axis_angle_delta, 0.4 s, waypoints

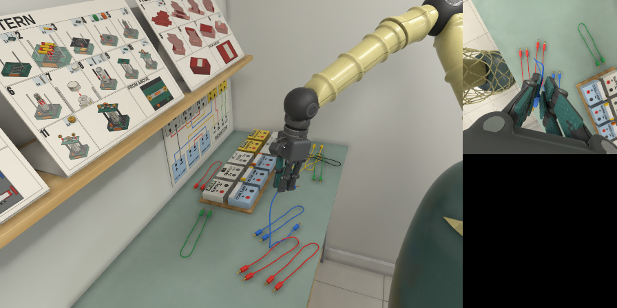R 526 48 1100, 5 18 -98, 97 -26 0, 11. Base. Camera 14 616 1647, 69 -52 -51, -63 -77 -6

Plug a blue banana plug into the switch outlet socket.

position: -0.4 3.8 7.4; rotation: 0.68 -0.21 -0.70 8.2; gripper: 0.0
base: 0.0 0.0 0.0
